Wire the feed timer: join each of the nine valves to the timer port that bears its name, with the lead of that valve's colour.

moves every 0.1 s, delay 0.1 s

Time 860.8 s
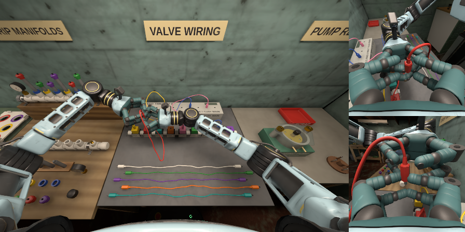C549 R462595324400499495495496600005t519487608i519508602m481505607r481496606e576596278 L469590324589536472470500405022t518519609i519481609m481480609r481520609e391578269 E500549

hold
hold
hold
Lm500499502
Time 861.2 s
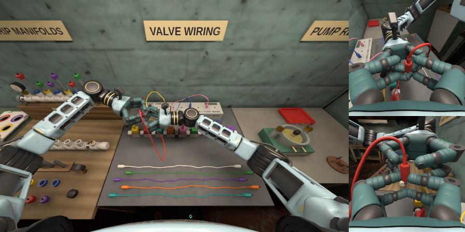C549 R462595324400499495495496600005t519487608i519508602m481505607r481496606e576596278 L469590324589536472470500405022t518519609i519481609m481480609r481520609e391578269 E500549

hold
hold
hold
hold
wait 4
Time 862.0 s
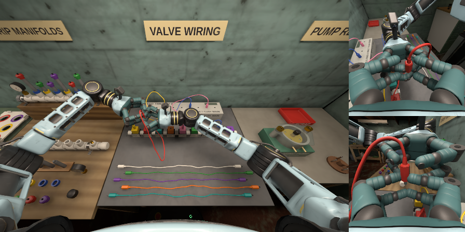C549 R462595324400499495495496600005t519487608i519508601m481505607r481496606e576596278 L469590324589536472470500405022t518519609i519481609m481481609r481520609e391578269 E500549

hold
L503499498
Lm500499501
hold
hold
Lr500499500
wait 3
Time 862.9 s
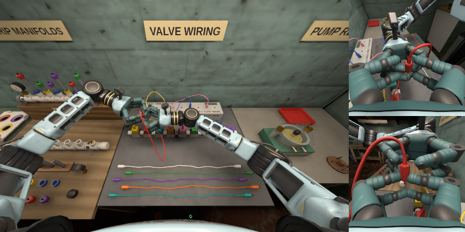C549 R462595324400499495495496600005t519487608i519508601m481505607r481496606e576596278 L469590324589536472470500405022t518519609i519481609m481481609r481519609e391578269 E500549

hold
hold
Lr500499499
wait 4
Lr500499500
hold
L503498499
hold
Lm500499501
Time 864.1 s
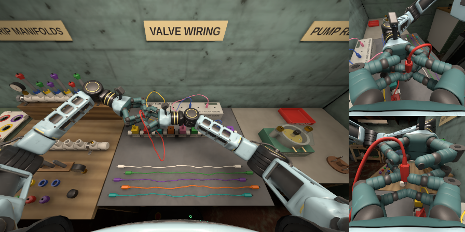C549 R462595324400499495495496600005t519487608i519508601m481505607r481496606e576596278 L469590324589536472470500405022t518519609i519481609m481481609r481519609e391578269 E500549

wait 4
L502499498501500501500
L501498498501498504500
L500498498502495510500
L499497498502493515500
L498497498502491519500m500500501
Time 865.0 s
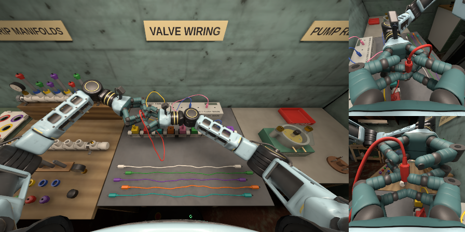C549 R462595324400499495495496600005t519487608i519508601m481505607r481496606e576596278 L469590324587541475473499404022t518519609i519481609m481480610r481519609e390576268 E500549

L497497498502489521500
L497497499503489522500m500501500
L497497499503489522500m500501499
L496498499503488523500
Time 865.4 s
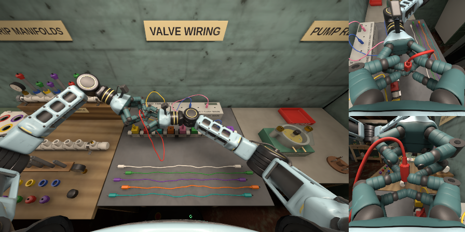C549 R462595324400499494494496600005t519487608i519508602m481505607r481496606e576596278 L468590324578561485484497401022t518519609i519481609m481480610r481519609e387571267 E500549

L497498499503488523500r500501500
L497498498503488523500
L497498499503489523500
L497499499503489523500e505484512
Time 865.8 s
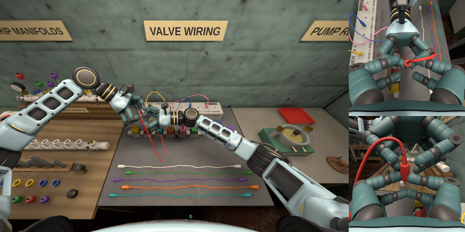C549 R462595324400499494494496600005t519487608i519508602m481505607r481496606e576596278 L466590324561579497498497400022t518519609i519481609m481481609r481519609e386566269 E500549

L497500499503489522500
L498501498503488522500
L498502498502489521500
L498502498502491518500
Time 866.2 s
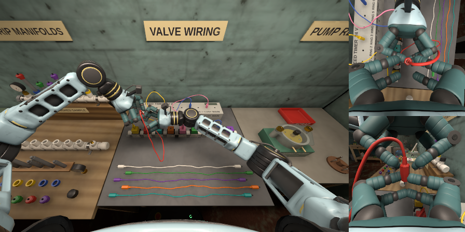C549 R462596324400499494494496600005t519487608i519508602m481505607r481496606e576596278 L465591324540592505511501401022t518519609i519481609m481481609r481519609e389562273 E500549

L499502499501493514500
hold
hold
hold
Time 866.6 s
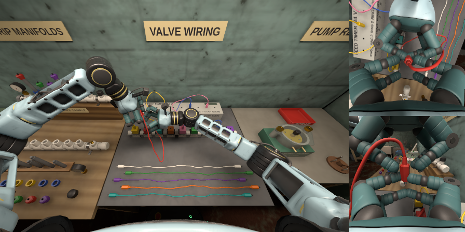C549 R462596324400499494494496600005t519487608i519508602m481505607r481496606e576596278 L464591324526596509518504402022t518519609i519481609m481481609r481519609e391561276 E500549

hold
L500499499500506501500
L500499499500512501500
L500499500500518501500
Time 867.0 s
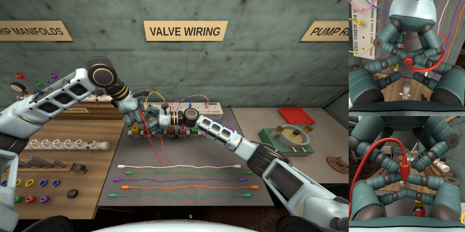C549 R462596324400499494494496600005t519487608i519508602m481505607r481496606e576596278 L464591324525597508515505401022t518519609i519481609m481481609r481519609e391561276 E500549

L500499500500522501500
L500499500499522501500
L500499500499520501500
hold
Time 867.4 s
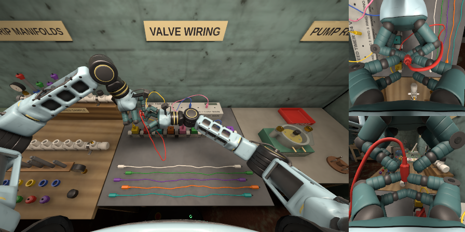C549 R462596324400499494495496600005t519487608i519508602m481505607r481496606e576596278 L463591324525597502492504400022t518519609i519481609m481481609r481519609e393561278 E500549

L500499500500507500500
hold
hold
hold
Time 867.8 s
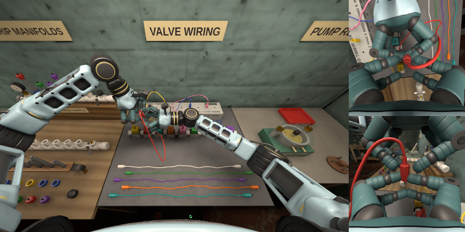C549 R462596324400499494494496600005t519487608i519508602m481505607r481496606e576596278 L463591325525597499483504401022t518519609i519481609m481481609r481519609e393561278 E500549

hold
Lt500498500i500501500m500501500r500499500
Lt500495500i500505500m500505500r500495500
Lt500495500
Lt500495500i500505500m500505500r500495500
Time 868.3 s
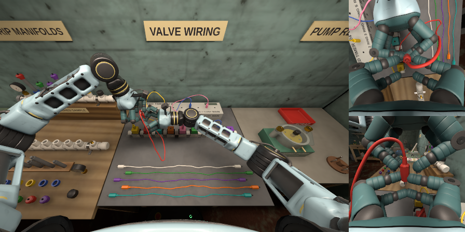C549 R462596324400499494494496600005t519487608i519508602m481505607r481496606e576596278 L463591325525597499483504401017t519516609i519483609m481483609r481517609e393561278 E500549

Lt500495500i500505500m500505500r500495500
Lt500499500i500505500m500505500r500495500
Li500499500m500505500r500495500
Lt500501499i500499500m500505500r500495500
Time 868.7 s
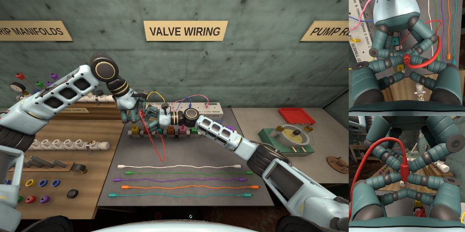C549 R462596324400499494494496600005t519487608i519508602m481505607r481496606e576596278 L463591325525597499483504401010t519513610i519487610m481489609r481512609e393561278 E500549

Lm500505500r500495500
Lm500505500r500495500
Lt500495497i500507496m500506496r500495496
Lt500488491i500517486m500515486r500486486
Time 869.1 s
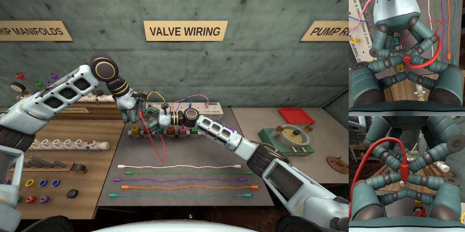C549 R462596324400499494494496600005t519487608i519508602m481505607r481496606e576596278 L463591325525597499483504401012t519514609i519486610m481494610r481507610e393561278 E500549

Lt500483484i500524475m500521474r500479475
Lt500483484i500523474m500521473r500479474
Li500523475m500521475r500479476
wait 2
Li500523475
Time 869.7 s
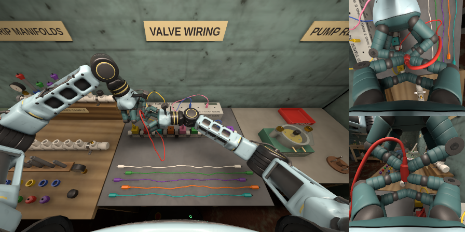C549 R462595324400499494494496600005t519487608i519508602m481505607r481496606e576596278 L463591325525597499483504401006t519511607i519489608m481496607r481505606e393561278 E500549

hold
L501498498
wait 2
Rt500518483m500479476r500521476
Rt500515486i500486490m500482481r500518481
Rt500504495i500498501m500497495r500503495
Rt500491501i500514508m500516503r500484503
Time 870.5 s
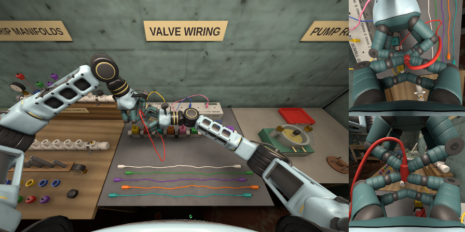C549 R462595324400499494494496600005t519487608i519508602m481505607r481496606e576596278 L463591324525597499483504401006t519511607i519489608m481496607r481505606e393561278 E500549

Rt500487503i500519510m500522505r500478505
Rt500486503i500522510m500520505
Rt500492502i500513504
Ri500505501
